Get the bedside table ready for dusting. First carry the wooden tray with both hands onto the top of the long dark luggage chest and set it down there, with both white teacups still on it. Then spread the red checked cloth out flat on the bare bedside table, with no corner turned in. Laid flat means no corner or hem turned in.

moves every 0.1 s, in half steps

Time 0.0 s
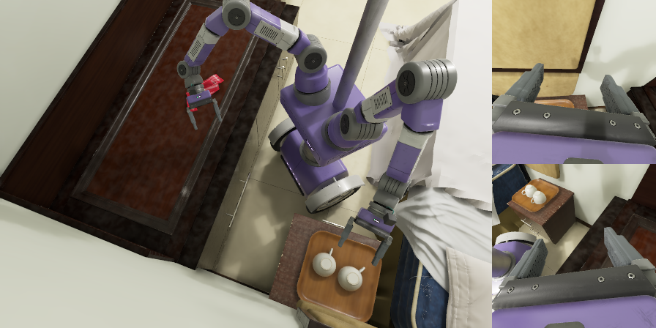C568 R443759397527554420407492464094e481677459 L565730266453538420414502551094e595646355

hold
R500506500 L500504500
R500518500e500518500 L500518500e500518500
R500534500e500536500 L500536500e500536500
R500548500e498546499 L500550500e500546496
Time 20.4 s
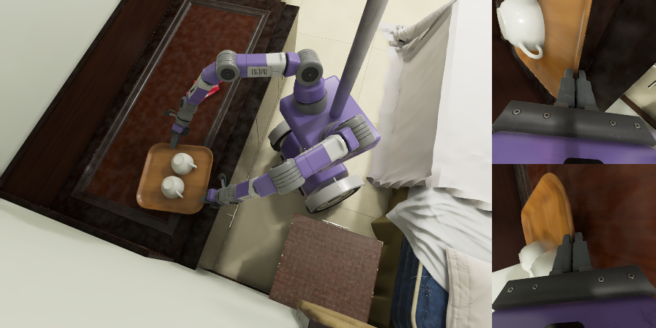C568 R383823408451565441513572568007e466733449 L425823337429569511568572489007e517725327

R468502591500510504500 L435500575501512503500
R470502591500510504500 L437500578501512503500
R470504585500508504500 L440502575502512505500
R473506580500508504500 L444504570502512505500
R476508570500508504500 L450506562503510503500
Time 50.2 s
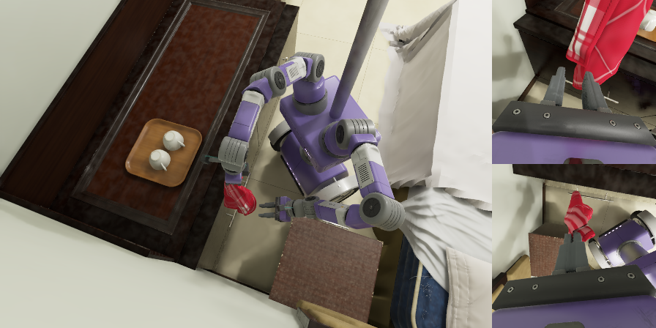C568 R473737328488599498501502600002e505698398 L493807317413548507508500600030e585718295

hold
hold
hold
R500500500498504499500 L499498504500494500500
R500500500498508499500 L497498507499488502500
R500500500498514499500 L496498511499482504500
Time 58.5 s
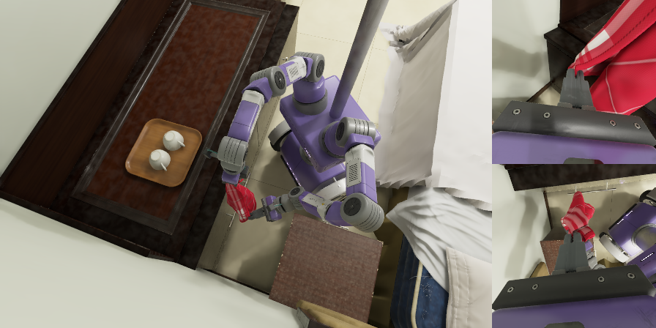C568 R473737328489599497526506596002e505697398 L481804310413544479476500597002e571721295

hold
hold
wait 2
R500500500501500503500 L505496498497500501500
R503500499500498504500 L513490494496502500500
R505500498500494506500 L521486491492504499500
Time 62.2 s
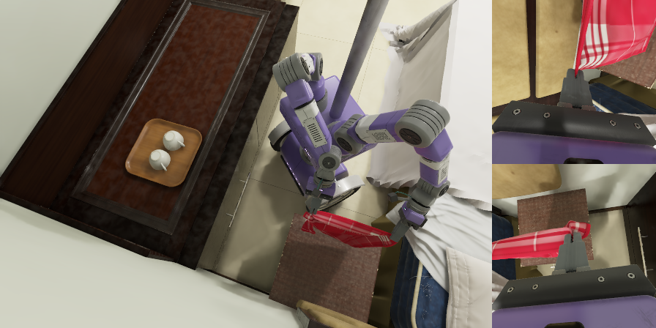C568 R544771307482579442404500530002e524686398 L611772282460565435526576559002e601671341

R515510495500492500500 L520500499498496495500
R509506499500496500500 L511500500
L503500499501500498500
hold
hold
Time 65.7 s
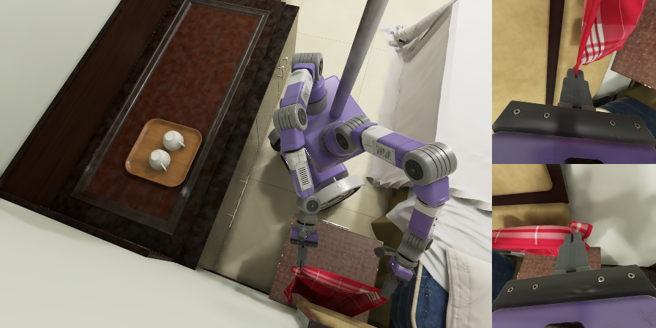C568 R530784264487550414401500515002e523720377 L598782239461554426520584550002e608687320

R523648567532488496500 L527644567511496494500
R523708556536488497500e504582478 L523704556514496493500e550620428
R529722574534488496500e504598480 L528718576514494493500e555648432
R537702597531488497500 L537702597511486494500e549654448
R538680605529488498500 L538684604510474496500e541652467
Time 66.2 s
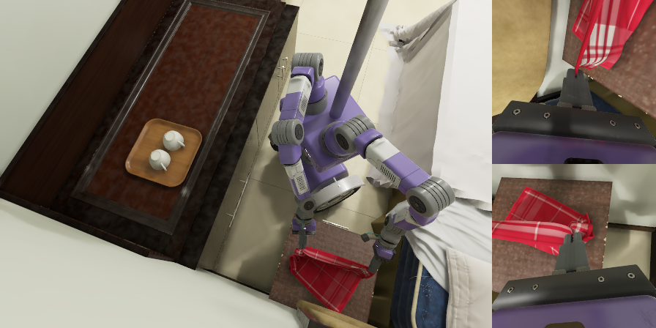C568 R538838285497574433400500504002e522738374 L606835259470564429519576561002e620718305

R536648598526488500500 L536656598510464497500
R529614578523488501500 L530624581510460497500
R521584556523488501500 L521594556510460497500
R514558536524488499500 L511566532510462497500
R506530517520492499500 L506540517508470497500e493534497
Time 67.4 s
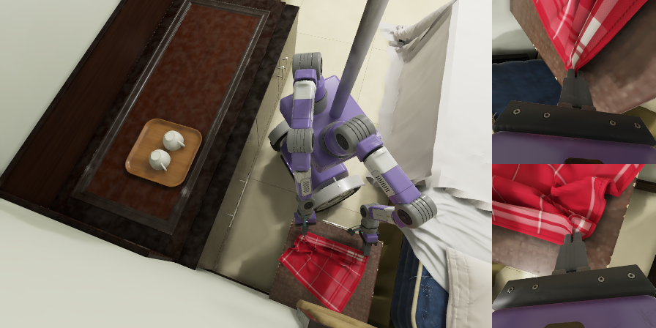C568 R544863301504588452400500493002e534749371 L612863276500571430495570571002e623749302

hold
hold
hold
hold
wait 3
R500494500
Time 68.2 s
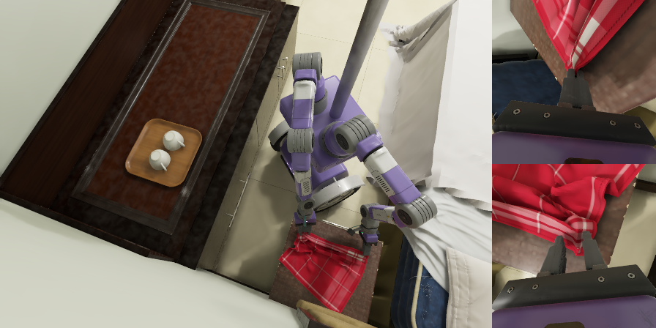C568 R544863301504588452400500493030e534749371 L612863276500571430495570571002e623749302

R501486503
R501478503
R501472503
R502472505
R502478505
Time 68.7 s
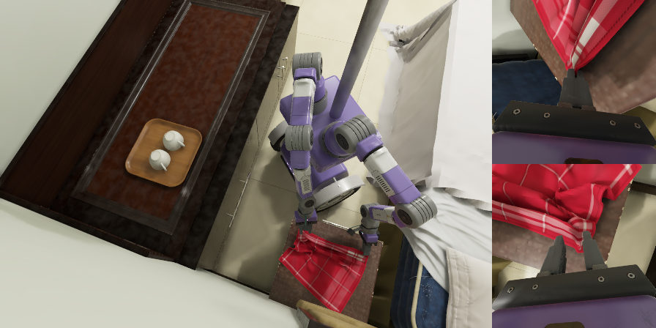C568 R544857302504588452400500493030e532743371 L612863276500571430495570571002e623749302

R499488502
hold
R500500500
hold
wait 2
Re481506503
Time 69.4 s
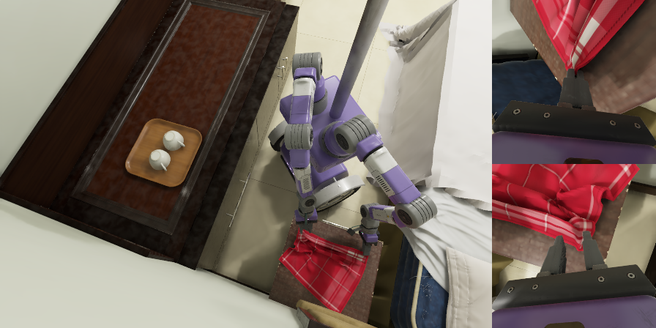C568 R544856303504588452400500493030e532742371 L612863276500571430495570571002e623749302

Re467510506
R500500500500500500493e467512508
R501504498500502500500e484516502
R504512495500506500500 L496500500
R506520490502512501500 L490500503
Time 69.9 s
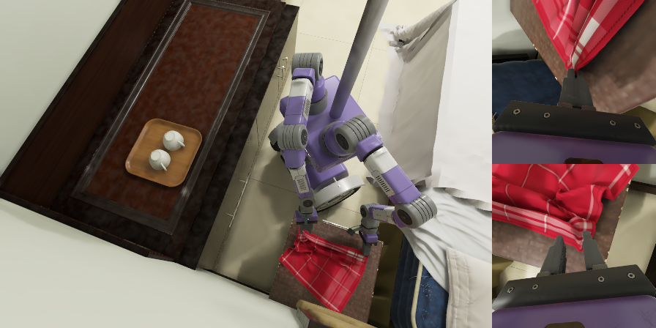C568 R545857302503588452400500495028e527745372 L612863276500571430495570571002e623749302

R509526484504518501500 L487502506
R510528485503518499500 L488502504
R508528490503516499500 L490500503
R505526493502510501500 L495498502
R501524496 L497500501
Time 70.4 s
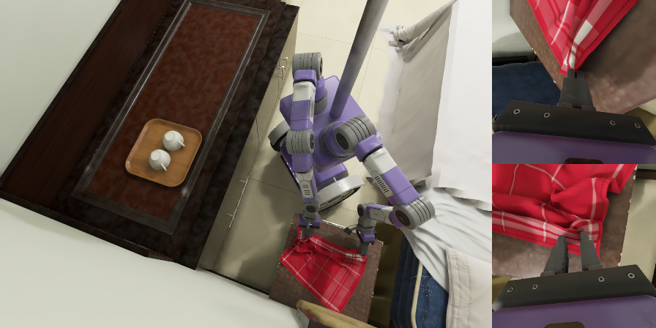C568 R547864299496589455400500509023e535754371 L609863277500571430495570571002e622749301

R501518498
R500514500
R499508497
R500506500
hold
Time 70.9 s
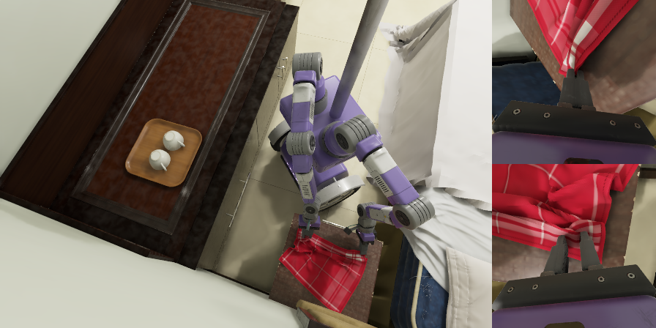C568 R547867299496589455400500509023e535757372 L609863277500571430495570571002e622749301

R501506503500500500490
R501506503500500500490
R501506503501500498490
hold
R501506503
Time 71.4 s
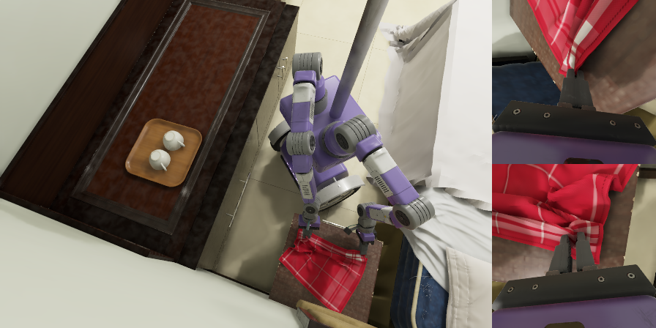C568 R546867299496589455400500509013e535757372 L609863277500571430495570571002e622749301

hold
R501506503500500500500
R501506503500500500495
hold
hold
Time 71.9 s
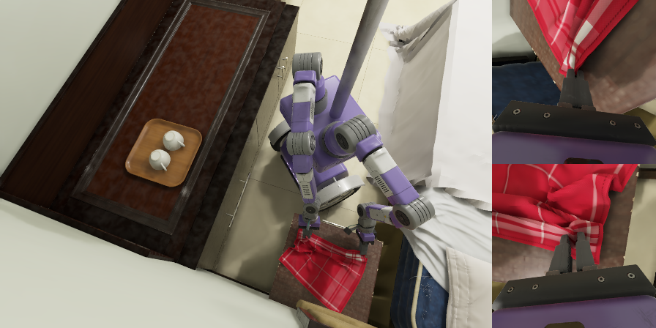C568 R546867299495589454400500509013e535757372 L609863277500571430495570571002e622749301

hold
hold
hold
R503506503501500498495
hold
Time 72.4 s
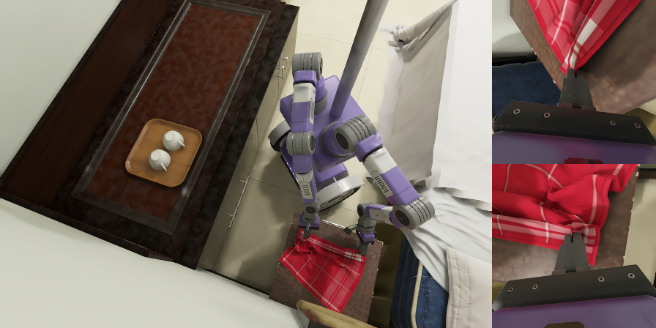C568 R546867299496589454400500510002e535757372 L609863277500571430495570571002e622749301

hold
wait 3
R503504503 L500498500
R503494503 L500492500
R504482501 L500482500
R503464499 L501472503
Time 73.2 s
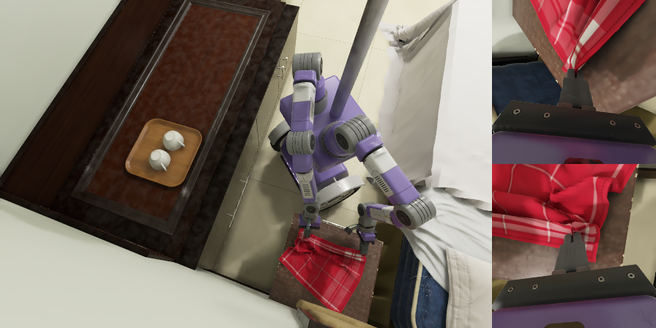C568 R547864299496589455400500510002e535755371 L609860277500571430495570571002e622747301

R503454499 L501464503
R500450500 L501462503
R502454501 L501464503
R502462501 L499472502
R502474501 L500482500e505482504
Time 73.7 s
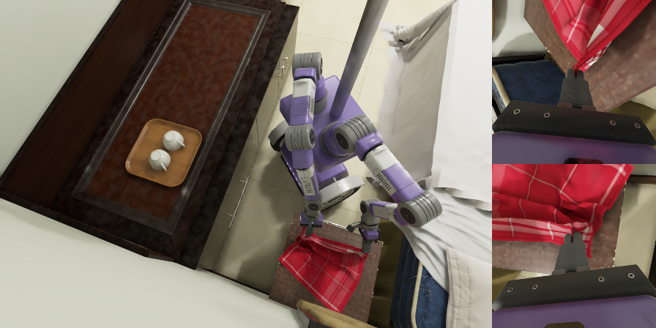C568 R547852299496589455400500509002e533743371 L609851278500571430495570571002e621738301

R500488500 L500492500
hold
hold
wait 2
R500492500 L500492500
R500486500 L502486501500502500500
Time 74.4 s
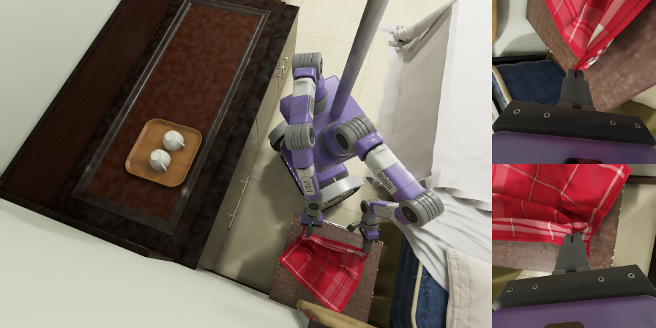C568 R547850299496589455400500510002e533741371 L609849278500571430495570571002e622736301

R502476501499500502500e508472501 L502476501499504502500
R503468503497502501500 L502470501497506501500
R503458503497504501500 L504458501497508501500
R503452503 L504450501497508501500
R505440504497504501500 L504440501497510501500e507440520
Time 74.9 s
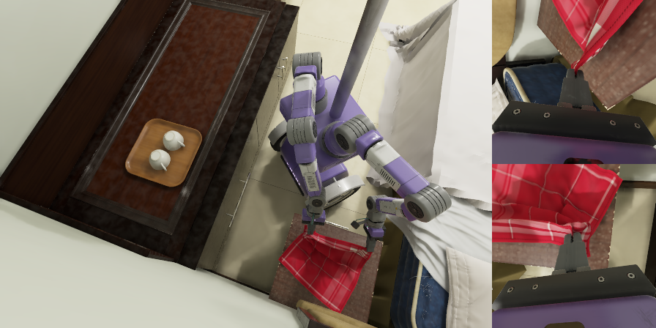C568 R548840299494588453401500512002e534732371 L610839278495570429499571570002e622727303

R504430506496504500500 L504432501497514501500e507430526
R504420506496504500500 L506422502496516500500e501420530
R506414507496506500500 L507414503496516500500e496412537
R506408507496506500500 L507410503495516502500e491408544
R506404507497506501500 L507406503495516502500e484408552
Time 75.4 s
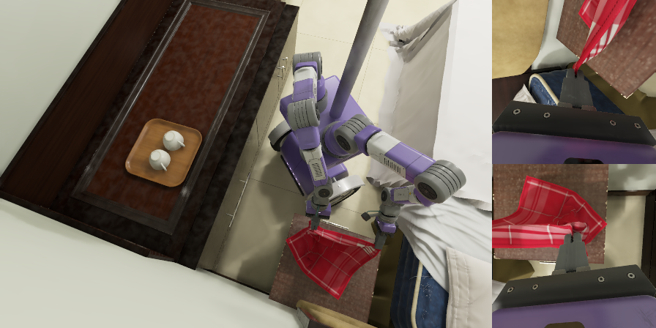C568 R549816301491586449401500517002e534713376 L612816279484567428509574567002e622705313

R506406507497506501500 L506406502495518502500e478410556
R506406507495506502500 L506406502495518502500
R506406507496506500500 L507408503497518501500
R506410507496506500500 L507410505497518501500
R504420506496506500500 L506418502496516500500
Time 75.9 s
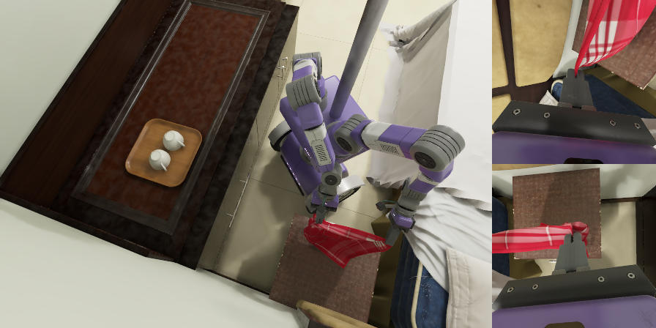C568 R551791303488583446403500522002e533696386 L614791280471564429518576562002e613682328

R505428504497506501500 L506428502495514502500
R503436503497504501500 L504438501497512503500
R503446503497504501500 L504446501497510501500
R503456503 L504456501498510499500
R504464501497502501500 L502464501497508501500
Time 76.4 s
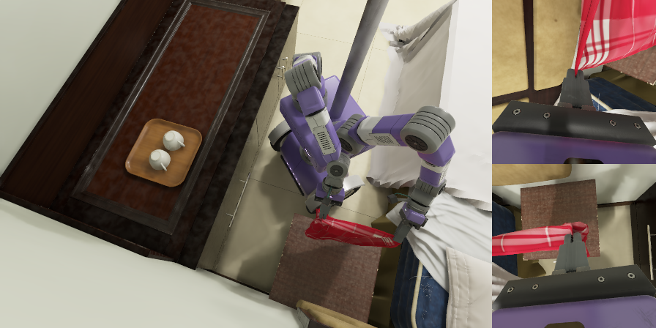C568 R552776304485582445403500526002e532688393 L615776281464562431524578558002e605673337

R502474501 L502474501497504501500
R500482500 L502482501498502499500
L500492500498502499500
R500498500
L501500498
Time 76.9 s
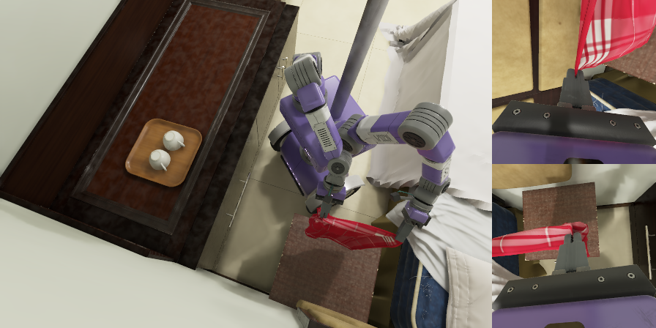C568 R552772304485582444403500526002e532687394 L615772281462561430524579556002e603672339

hold
hold
hold
hold
hold
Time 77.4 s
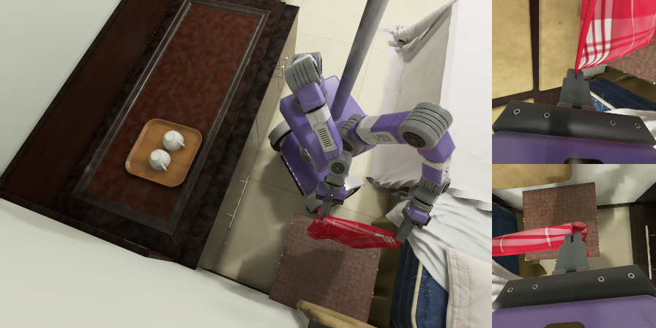C568 R552772304485582444403500526002e532687395 L615772281462561430524579556002e603672339

hold
hold
hold
hold
hold
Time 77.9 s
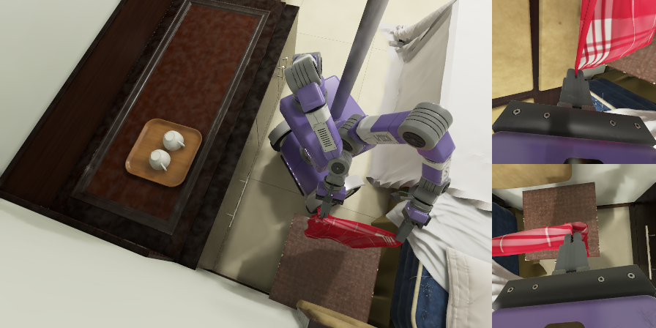C568 R552772304485582444403500526002e532687394 L615772281462561430524579556002e603672339

hold
hold
hold
hold
hold
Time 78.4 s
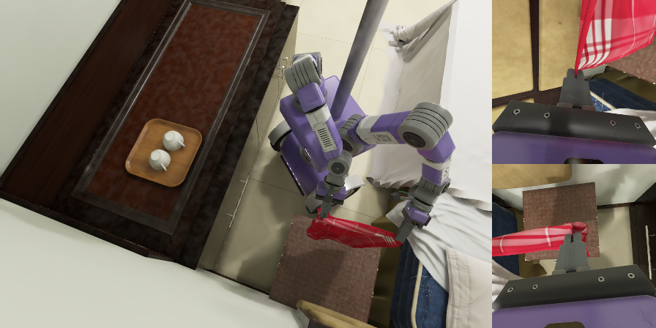C568 R552772304485582444403500526002e532687394 L615772281462561430524579556002e603672339

hold
hold
hold
hold
hold
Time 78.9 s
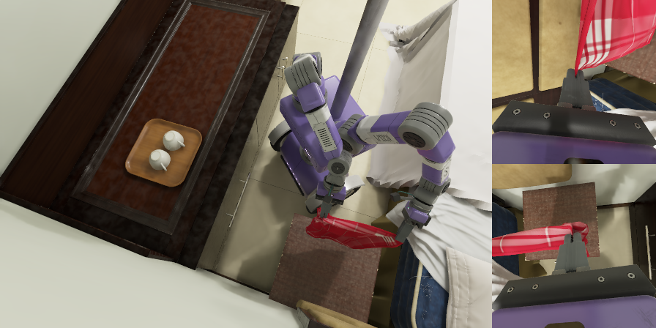C568 R552772304485582444403500526002e532687394 L615772281462561430524579556002e603672339

hold
hold
hold
hold
hold
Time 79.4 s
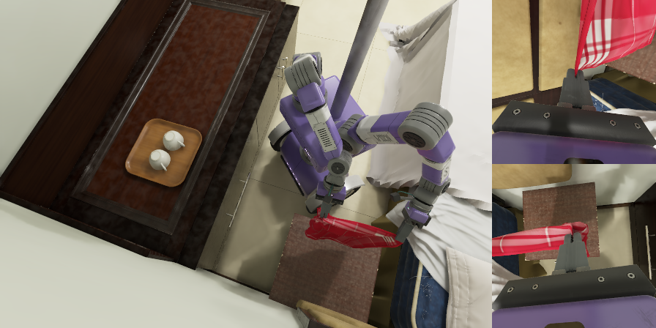C568 R552772304485582444403500526002e532687394 L615772281462561430524579556002e603672339

hold
hold
hold
hold
hold
hold
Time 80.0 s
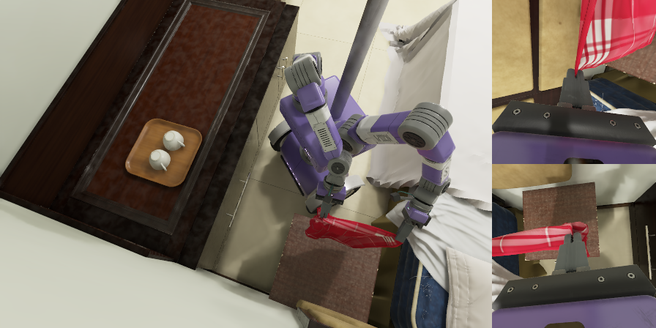C568 R552772304485582444403500526002e532687394 L615772281462561430524579556002e603672339

hold
hold
hold
hold
hold
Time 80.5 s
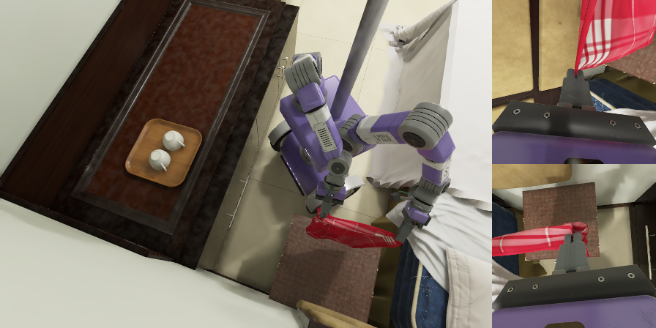C568 R552772304485582444403500526002e532687394 L615772281462561430524579556002e603672339

hold
hold
hold
hold
hold
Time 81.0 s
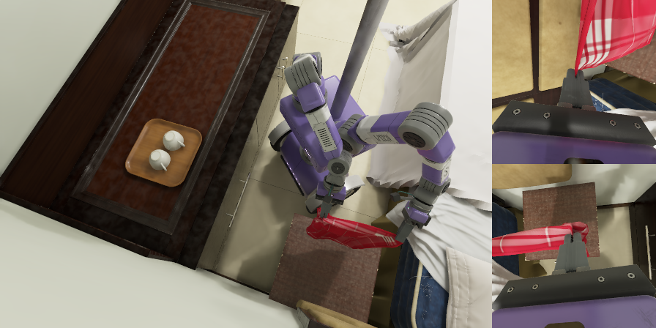C568 R552772304485582444403500526002e532687394 L615772281462561430524579556002e603672339

hold
hold
hold
hold
hold
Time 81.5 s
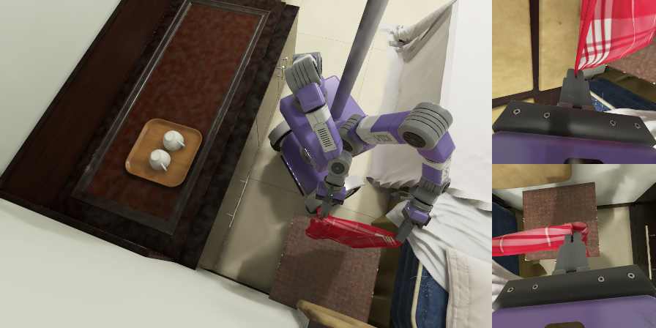C568 R552772304485582444403500526002e532687394 L615772281462561430524579556002e603672339

hold
hold
hold
hold
R500504500
R501510498
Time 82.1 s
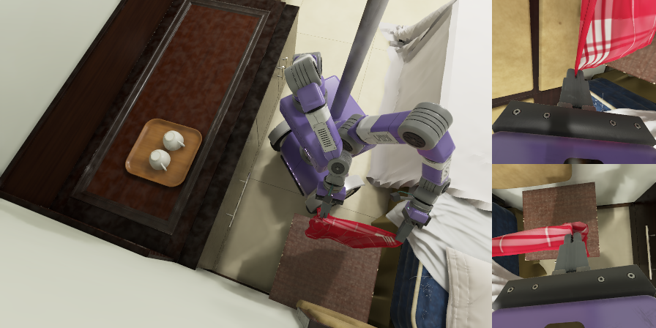C568 R552773304485582444403500526002e532687394 L615772281462561430524579556002e603672339

R503518499
R503524499
R503532499
R504540500
R504544500
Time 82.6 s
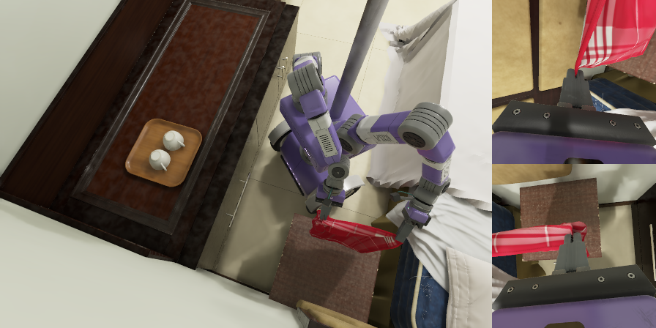C568 R553782304485582444403500526002e534690391 L615772281462561430524579556002e603672339

R503540499498502499500
R504534500
R503528499500500500500
R500522500
R500514500
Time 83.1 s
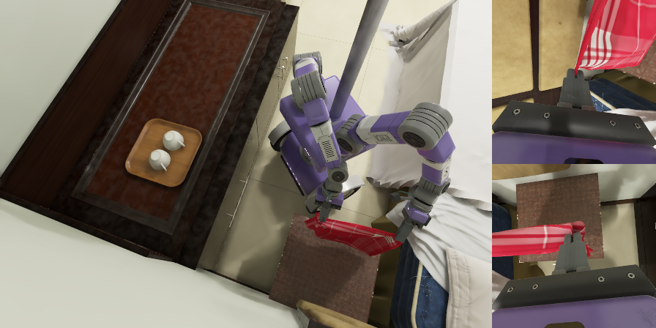C568 R554790303485582444403500526002e537693388 L615772281462561430524579556002e603672339

hold
hold
hold
hold
hold
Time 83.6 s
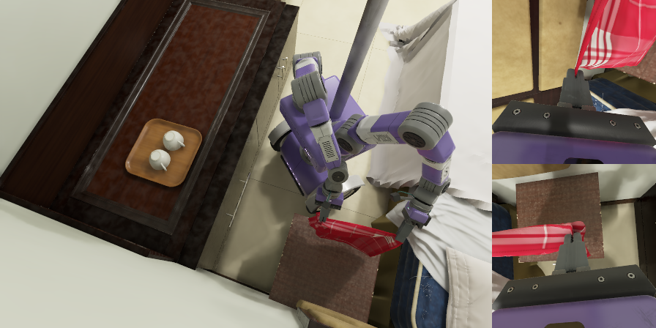C568 R554790304485581444404500526002e537694387 L615772281462561430524579556002e603672339

hold
hold
hold
hold
hold
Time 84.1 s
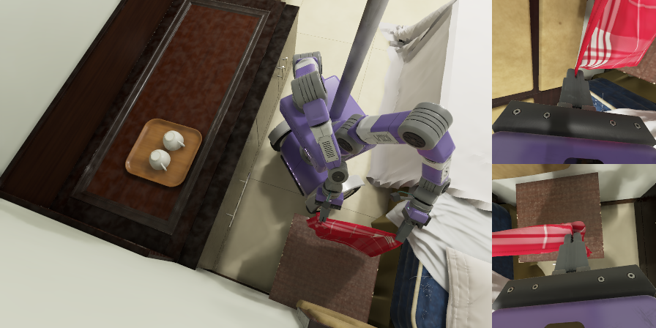C568 R554790304485581444403500526002e537694387 L615772281462561430524579556002e603672339

hold
hold
hold
hold
hold
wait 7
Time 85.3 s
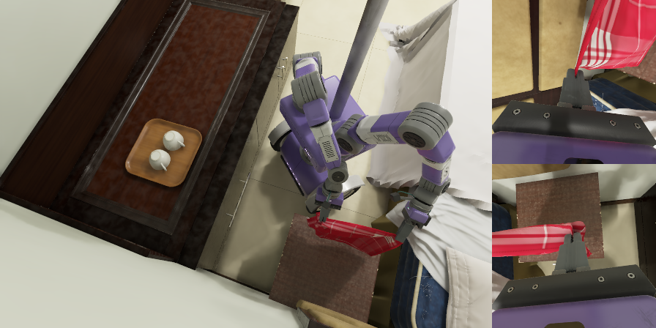C568 R554790304485581444403500526002e537694387 L615772281462561430524579556002e603672339

hold
R490508472488498504500 L493508480495498502500
R476518437475496507500 L480516447490496504500
R459524382467496508500 L457520382490494504500
R441520341460496510500 L437516333490494504500
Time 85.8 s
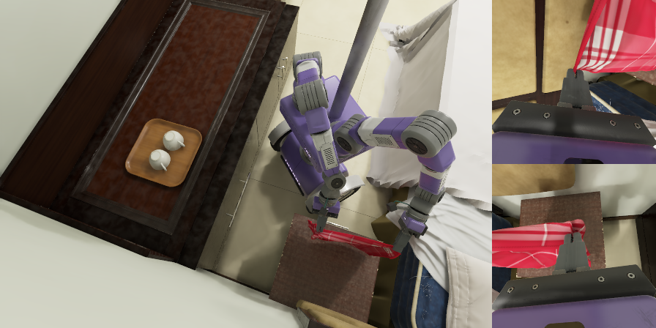C568 R549793290483571432403500524002e539701382 L610775268462556426521583552002e606676334

R446516360465494507500 L441508356492496503500
R465508409473492504500 L464502412495496502500
R477498435478492502500 L479498444
R478502437482494501500 L480500449496498500500
R478504437484494502500 L480504447
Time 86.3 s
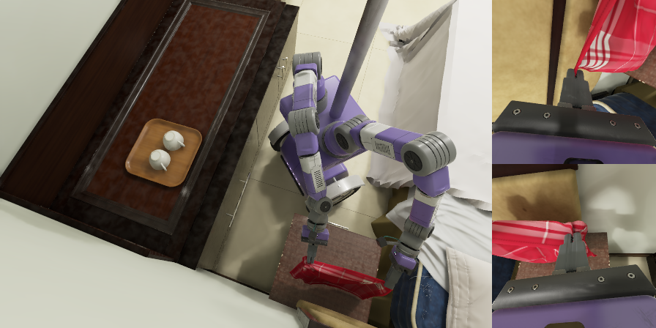C568 R539796263485553416402500518002e535723373 L600777242463552423518585549002e606682324

R480502438481492503500 L484502448497498501500
R478502437481492503500 L481500450497498503500
R475506438481494503500 L480502449
R482506458488494502500 L488504471497498501500
R500510506503494499500 L510512530501498498500
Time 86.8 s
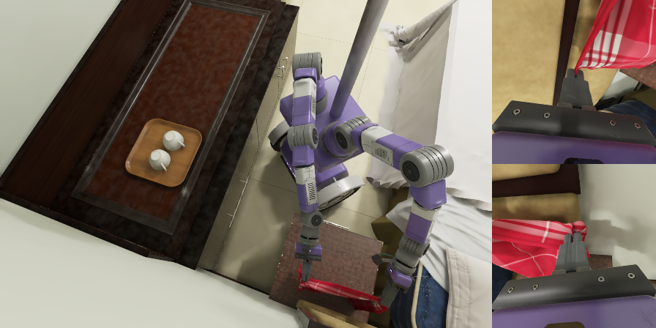C568 R534797248489540409401500512002e536744370 L595778229464550421516586548002e606687318

R516512545513494499500 L529518578503496497500
R519558550516492498500 L528560576505496498500
R512636530516490498500 L515626543507498499500
R510694523518490498500 L507674526507498499500e542614422
R521708562526492500500 L517696554506496496500e549644425
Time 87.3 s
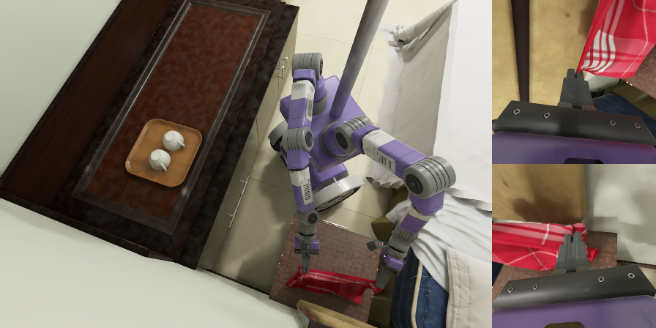C568 R537823258497553415400500504002e533753371 L600803244467555423516583553002e612699311

R535702607537492500500 L530706592509492495500e552666439
R532666614539494500500 L534694608510482496500e546664460
R523616600534494501500 L537670612514472497500e537648482
R516566579528490500500 L537636612516468498500e529626498
R512534556523486501500 L538608605517466496500e523600507
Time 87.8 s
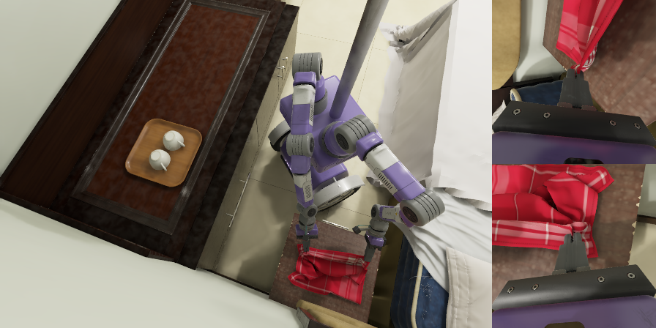C568 R544861284502576435400500497002e535762373 L609851272483564425508577563002e623740302

R511514532521486502500 L531578590517466496500
R509504514517486500500 L524552570514470497500
R506496502510490502500 L513526537510480497500
hold
R502500501500500500500
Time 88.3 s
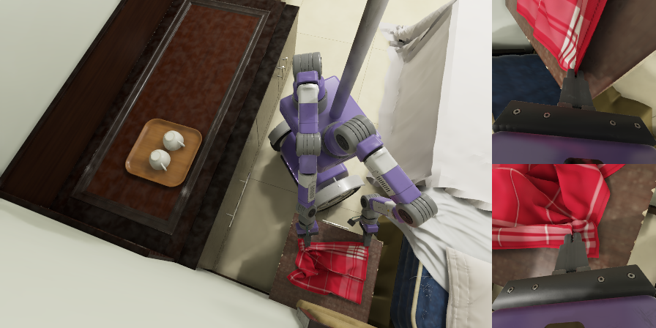C568 R546863288507583445401500487002e542759371 L614863287501571430495570571002e625751303

hold
L500500500
hold
hold
L500500504
L500502511
